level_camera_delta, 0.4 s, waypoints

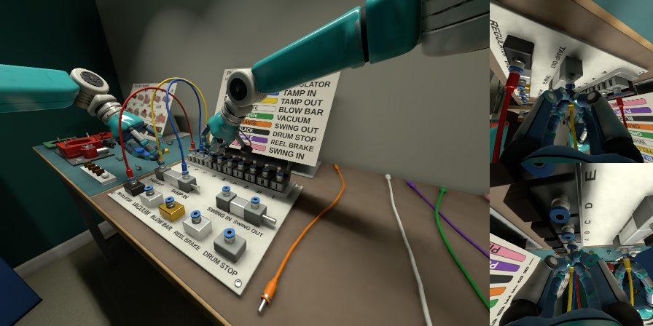R -97 164 463, -49 76 43, -87 -46 -18, 0, tips 0 -1 121, 7 0 124, 0 13 123, -12 0 123. L -243 170 414, 64 76 -8, -45 46 77, 3, tips 0 2 120, 7 0 123, 0 -14 121, -13 0 121. Base. Head 0 25. Camera 249, 0 42 91, 100 0 0

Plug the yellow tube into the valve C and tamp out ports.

R501508499499500499499t500510493i476500483m500478486r522500486 L499507500500500501497t500490493i479500485m500518490r516500490 B500500500
